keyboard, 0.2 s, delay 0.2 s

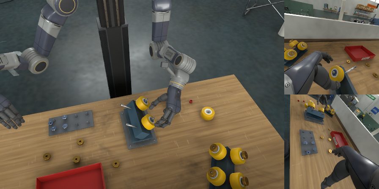R -515 717 506, 0 100 0, 86 0 -51, 96, tips 15 -12 123, 21 106 124, 4 106 125, -13 107 122, -28 104 102. L 50 732 515, -67 71 -20, -27 2 96, 73, tips 15 -3 124, 24 -91 125, 6 -91 125, -10 -40 66, -21 -39 59. Base. Camera 870, 0 76 65, 100 0 0

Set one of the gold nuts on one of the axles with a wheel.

L> a14 r16 s15 e3 l6 x12 thumb 0 -2 0 index 0 3 0 middle 0 2 0
